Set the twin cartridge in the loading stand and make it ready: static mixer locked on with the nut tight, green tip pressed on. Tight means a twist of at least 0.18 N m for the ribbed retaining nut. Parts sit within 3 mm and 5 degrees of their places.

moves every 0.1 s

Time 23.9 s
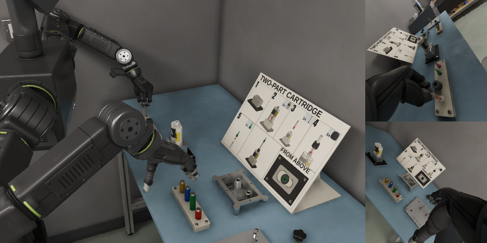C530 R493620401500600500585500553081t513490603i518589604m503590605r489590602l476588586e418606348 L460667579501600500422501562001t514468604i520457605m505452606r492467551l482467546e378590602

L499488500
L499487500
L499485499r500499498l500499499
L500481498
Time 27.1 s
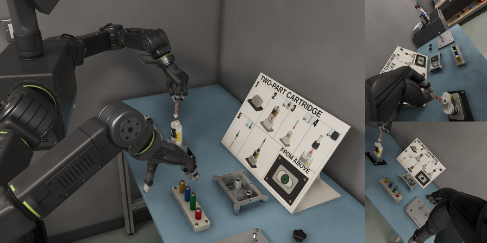C530 R493620400500600500585500553081t513490603i518589604m503590605r489590602l476588586e417605348 L495634526501600501422500562001t512468604i520458605m504452606r491464547l482465543e432604599

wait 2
L499499500
hold
L499501500499500499500
L499503501499500498500
L498505501499500497500
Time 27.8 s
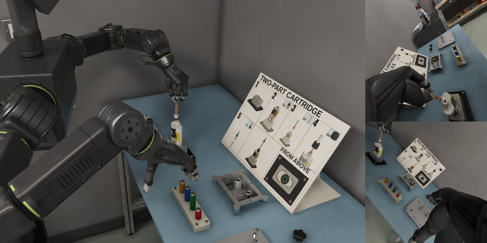C530 R493620400500600500585500553081t513490603i518589604m503590605r489590602l476588586e417605348 L495635526502600500422502562001t512468604i520458605m504452606r491464547l482465543e431605599

L498506501499500496500
L498507501499500496500
L498506501498500496500
Lm500511494
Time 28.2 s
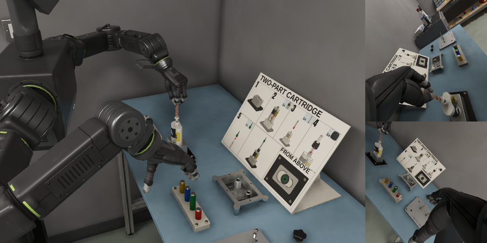C530 R493620400500600500585500553081t513490603i518589604m503590605r489590602l476588586e417605348 L495637526507600498422507562001t512468604i520458605m504452606r491464547l482465543e429606600

hold
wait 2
L499500500
L499501500
L499502500
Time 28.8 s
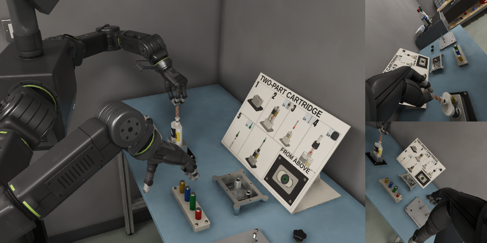C530 R493620400500600500585500553081t513490603i518589604m503590605r489590602l476588586e417605348 L495638526507600498422507562001t513468604i520458605m504453605r491464547l482465543e428606600

L499502500
L499502500
L499502500t498490497
L499503500
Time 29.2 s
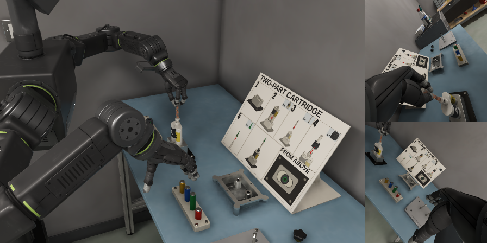C530 R493620400500600500585500553081t513490603i518589604m503590605r489590602l476588586e417605348 L495639526507600498422507562001t512469604i520458605m504453605r491464547l482465543e428606600

hold
L499503501
hold
L499502500
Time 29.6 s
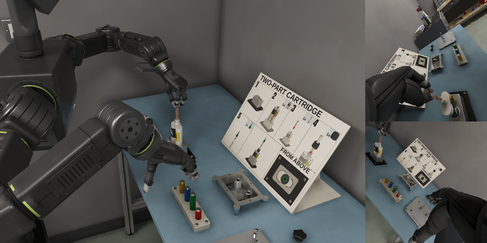C530 R493620400500600500585500553081t513490603i518589604m503590605r489590602l476588586e417605348 L495640526507600498422507562001t512469604i520458605m504453605r491464547l482465543e428607600

L499502500
L499503500
L499503500
hold
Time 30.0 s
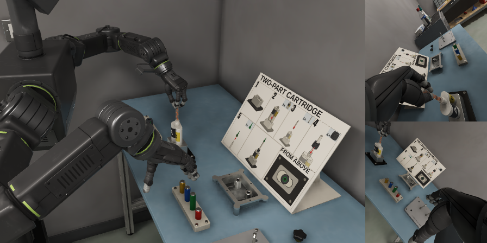C530 R493620400500600500585500553081t513490603i518589604m503590605r489590602l476588586e417605348 L495640526507600498422507562001t512469604i520458605m504453605r491464547l482465543e428607600

L499503500t498488495i499502499
L499504501t498486495i499503499m501512494
L499500501t498485494
Lm500512494
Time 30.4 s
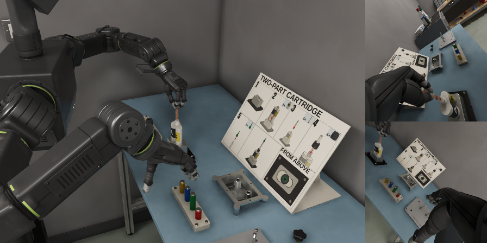C530 R493620400500600500585500553081t513490603i518589604m503590605r489590602l476588586e417605348 L495641526508600498422507562000t512468604i519459604m507452605r491464547l482465543e428607600

Lm498512494
L499500500t499484494m497512494
hold
hold
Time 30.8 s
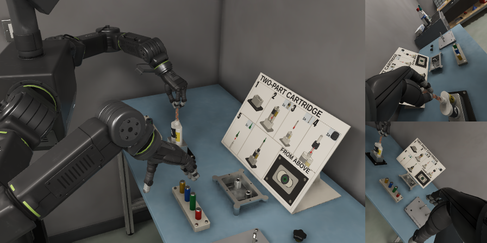C530 R493620400500600500585500553081t513490603i518589604m503590605r489590602l476588586e417605348 L495640526507600498422507562000t511468604i519459604m506451606r491464547l482465543e428607600

Lt500490496i500501499m499509496
Lt500498499i500501500m500502499
Lt500501500i500499500m501500500
Lt500501500i500498500m501499500
Lt500502500i500497500m501498500
Lt500502500i500496500m500498499
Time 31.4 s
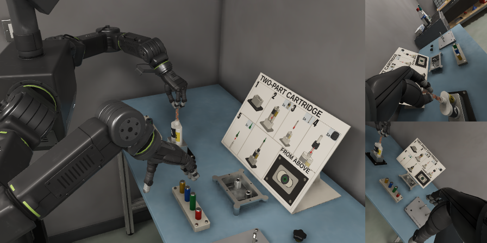C530 R493620400500600500585500553081t513490603i518589604m503590605r489590602l476588586e417605348 L495641526507600498422507562005t511471604i519458604m507449606r491464547l482465543e428607600

Lt501507500i501489501m500494499r500500501l500500501
Lt501512500i500484501m499490499r500503503l500500503
Lt501513500i500483501m499489500r500502505l500501503
Lr500501503l501502505
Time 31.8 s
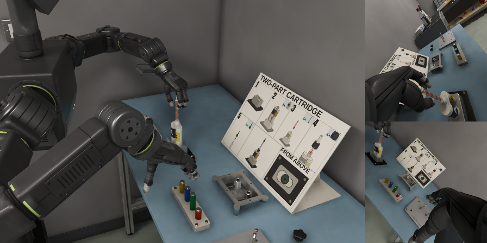C530 R493620400500600500585500553081t513490603i518589604m503590605r489590602l476588586e417605348 L495641526507600498422507562028t512481604i520442605m506439605r492467550l482465545e428607600

Lt501504500m499497500r500500502l501502503
Lr500500502l500501502
Ll500500502
Lr500500502
Lr500500502
hold
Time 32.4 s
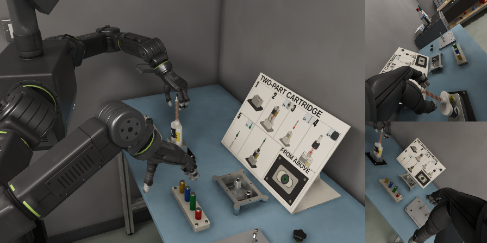C530 R493620400500600500585500553081t513490603i518589604m503590605r489590602l476588586e417605348 L495641526507600498422507562036t513485604i519437605m506436605r492467554l482467550e428607600

Lr500500501
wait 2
L499492500
L499484500
L499477501
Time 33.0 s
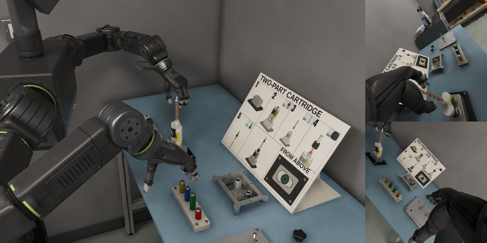C530 R493620400500600500585500553081t513490603i518589604m503590605r489590602l476588586e417605348 L495637526507600498422507562036t513485604i519437605m505436605r492467555l482467550e428606600

L499474501500500502500
L499472505499500506500
L499473508498500510500
L496482514497500511500
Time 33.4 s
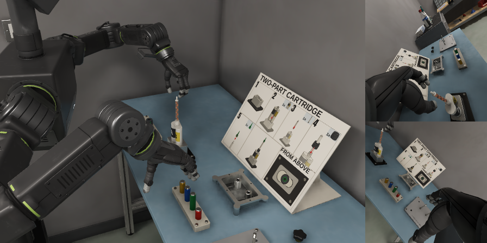C530 R493620400500600500585500553081t513490603i518589604m503590605r489590602l476588586e417605348 L495629527502600497421503562036t513485604i519437605m505436605r492467555l482467550e430603600

L493494520496499509500i500499500
L487505529495498507500
L481511535493496505500t500501500m500499500
L477515538492495505500
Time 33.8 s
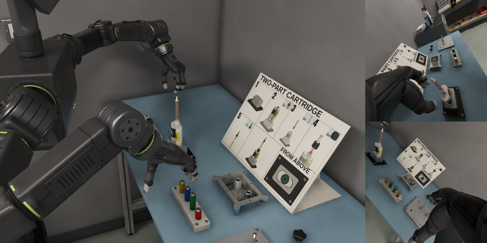C530 R493620400500600500585500553081t513490603i518589604m503590605r489590602l476588586e417605348 L490630538491599489419500559037t513485604i519436605m506436605r492467555l482467550e422602603

L476518539492495505500i500499500
L478519536492496505500
L479521534492496504500t500501500m500499500
L480523531493496504500
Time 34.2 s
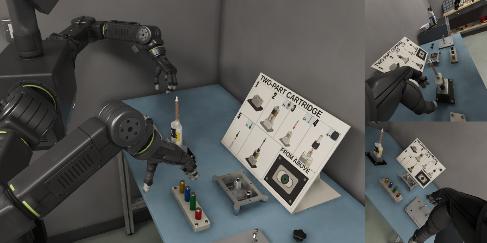C530 R493620400500600500585500553081t513490603i518589604m503590605r489590602l476588586e417605348 L482637550487597478416501555038t512486604i520435605m506435605r492467555l482467550e405599606

L479526530493496505500i500499500
L478527529494497505500
L478529528494497504500t500501500m500499500
L480530525494497504500
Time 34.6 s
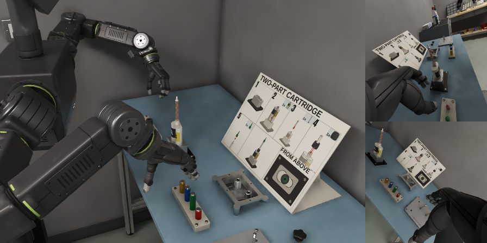C530 R493620400500600500585500553081t513490603i518589604m503590605r489590602l476588586e417605348 L475647560483594470414501551040t512487604i520434605m506434605r492467555l482467550e394595605

L483530523494497503500i500499500
L485530520495498503500
L487530517496498503500t500501500m500499500
L489529515497498503500
